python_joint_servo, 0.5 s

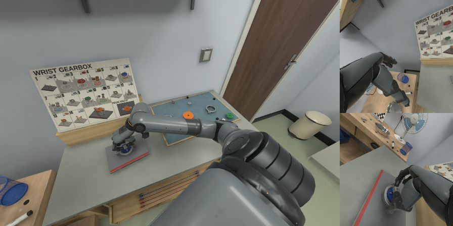R joints 23 45 -36 122 63 -65 -17, 480 -58 70, 2 6 -100, 31 95 7, 4, tips 17 31 107, 25 59 109, 6 45 63, -14 43 56. L joints 89 87 -48 111 -96 103 -115, 480 217 432, 0 0 -100, -92 -39 0, 96, tips 17 13 122, 29 -106 123, 6 -107 125, -18 -107 121. Torso joints 724. Base. Head -38 45. Camera 114 -51 602, 55 -44 -71, -62 -78 0
right.servo_j([0.393, 0.791, -0.636, 2.134, 1.096, -1.137, -0.291])
right.gripper.move(0.004)
right.move_thumb(0.017, 0.031, 0.107)
right.move_index(0.025, 0.059, 0.109)
right.move_middle(0.006, 0.045, 0.063)
right.move_ring(-0.014, 0.043, 0.056)
left.servo_j([1.560, 1.521, -0.834, 1.943, -1.684, 1.793, -2.006])
left.gripper.move(0.096)
left.move_thumb(0.017, 0.013, 0.122)
left.move_index(0.029, -0.106, 0.123)
left.move_middle(0.006, -0.107, 0.125)
left.move_ring(-0.018, -0.107, 0.121)
torso.move(0.724)
base.move(0.000, 0.000, 0.000)
head.move(-0.671, 0.786)

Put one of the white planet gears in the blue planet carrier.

right.servo_j([0.383, 0.791, -0.641, 2.130, 1.090, -1.125, -0.298])
right.gripper.move(0.000)
right.move_thumb(0.019, 0.040, 0.103)
right.move_index(0.024, 0.049, 0.102)
right.move_middle(0.006, 0.044, 0.064)
right.move_ring(-0.013, 0.043, 0.056)
